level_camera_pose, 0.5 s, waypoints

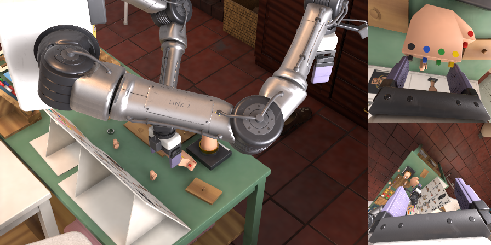R 290 791 1013, 0 100 0, 14 0 -99, 94. L -78 1264 1163, -1 100 -1, 69 0 -72, 79. Camera 1350, -1 69 72, 100 2 0
R573698503500600500514500401094 L480816541499600499569500428079

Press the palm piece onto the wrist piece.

R573698503500600500515500401094 L484808544500600500569500428078
